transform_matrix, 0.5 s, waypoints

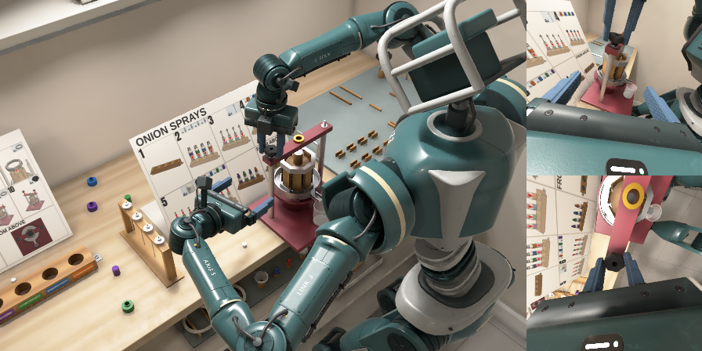R 365 179 249, 3 1 -100, -87 -48 -3, 32. L 327 282 203, 25 -95 -21, -97 -25 0, 109. Base. Camera -398 806 1057, 58 -46 -67, -64 -77 -3
right matrix: 0.484 -0.875 0.027 0.365 -0.875 -0.484 0.005 0.179 0.009 -0.026 -1.000 0.249; gripper: 0.032
left matrix: 0.051 -0.968 0.246 0.327 -0.199 -0.251 -0.947 0.282 0.979 -0.001 -0.206 0.203; gripper: 0.109
base: 0.000 0.000 0.000

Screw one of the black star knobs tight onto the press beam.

right matrix: 0.547 -0.836 0.034 0.365 -0.837 -0.548 -0.001 0.179 0.020 -0.028 -0.999 0.249; gripper: 0.039
left matrix: 0.055 -0.967 0.250 0.327 -0.203 -0.256 -0.945 0.283 0.978 0.001 -0.210 0.203
